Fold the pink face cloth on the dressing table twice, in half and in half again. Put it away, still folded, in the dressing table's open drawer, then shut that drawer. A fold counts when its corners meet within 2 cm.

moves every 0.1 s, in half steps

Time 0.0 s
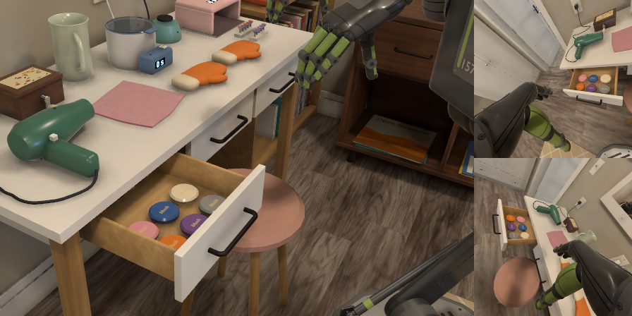C533 R538587526501600499404501472096t515488623i521606624m504606625r487607622l472604602e631540568 L542579432500600499596500529096t515512623i521394624m504394625r487393622l472396602e574523361

R504502497t500501500i500499500m500499500r500499500l500499500 L504502497
R489506498500504500500t500512501i500488501m500488500r500488500l500491505
R465516497500510500500t500511501i500487501l500492504
R439528498500516502500t500514501i500487501m500488500r500489500
R417540499500522502500t500513500i500488500m500488500r500488500l501490504
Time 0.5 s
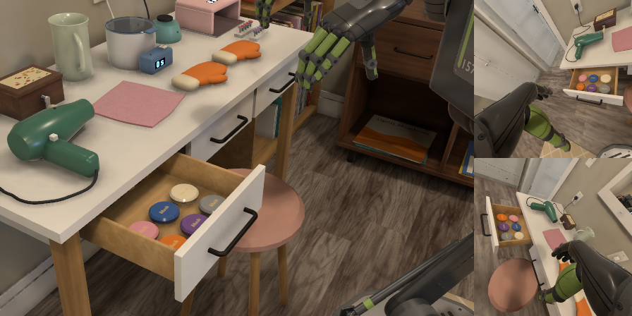C533 R529591526501600499402501481075t515502624i521591626m504593625r488594622l472594608e622539570 L542579432500600499596500529096t515512623i521394624m504394625r487393622l472396602e574523361

R405546499500526502500t500512500i500489500m500488500r500488500l500491502
R402546497500526502500t500502500i500501500m500499500r500494500l500495501
R402546497500526502500t500507500i500498500m500498500r500495500l500496500
R403546499502526502500t500501500l500498500
R405548499502528502500t500506500i500494500m500496500
